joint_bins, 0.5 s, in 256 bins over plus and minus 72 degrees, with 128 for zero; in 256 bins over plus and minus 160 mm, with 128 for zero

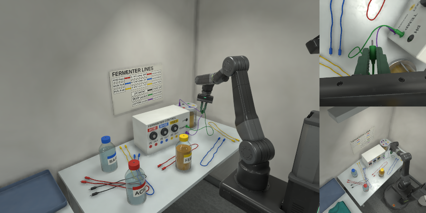R joints 23 35 69 10 75 -145, 548 -241 1021, 7 15 -99, 87 48 13, 12. Torso joints 430. Base. Camera -230 879 1537, 70 -63 -33, -67 -74 -3

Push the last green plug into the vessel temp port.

130 128 123 123 126 125 1 128 128 128 128
